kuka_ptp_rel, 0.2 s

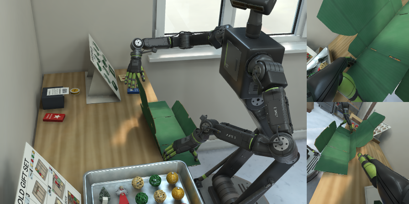R joints 45 59 -42 76 107 -77 -66, 476 -340 900, -5 10 -99, 32 95 7, 29, tips 56 104 74, 27 143 96, 4 153 102, -18 145 97, -40 123 85. L joints 11 61 -43 125 25 -54 46, 375 220 809, 0 -4 -100, -96 26 -1, 96, tips 13 21 118, 21 -115 119, 4 -115 120, -13 -116 116, -28 -113 96. Torso joints 441. Base. Camera 737 1356 1791, -17 -84 -51, -98 19 2

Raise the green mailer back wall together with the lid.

; hold
